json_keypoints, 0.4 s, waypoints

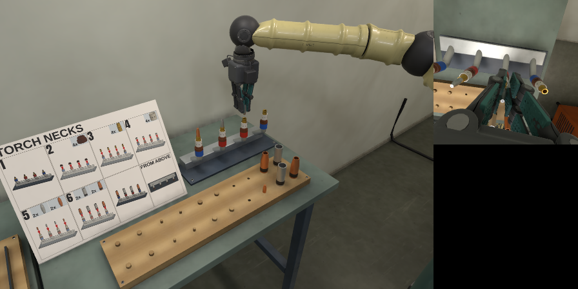R 848 -42 173, 0 1 -100, -4 -100 -1, 10. Camera 108 443 643, 72 -38 -58, -48 -88 -2
{"arm": {"points": [848.3, -42.4, 292.8, 848.3, -26.9, 172.9, 847.3, -56.5, 172.7]}}

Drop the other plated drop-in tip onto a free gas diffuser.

{"arm": {"points": [849.4, -41.8, 290.2, 849.5, -31.3, 170.2, 848.6, -51.3, 170.2]}}
